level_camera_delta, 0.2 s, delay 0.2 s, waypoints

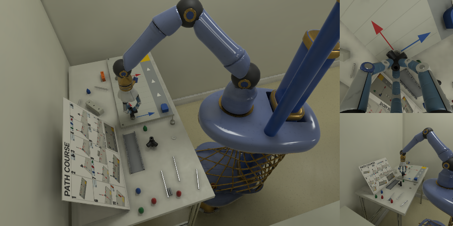R -198 780 681, -2 100 2, 68 3 -74, 13, tips 0 -16 146, 12 7 146, -12 6 146. Base. Camera 868, -1 77 64, 100 1 0

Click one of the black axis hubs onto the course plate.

R499505499500499500487t500511495i490491494m511491494
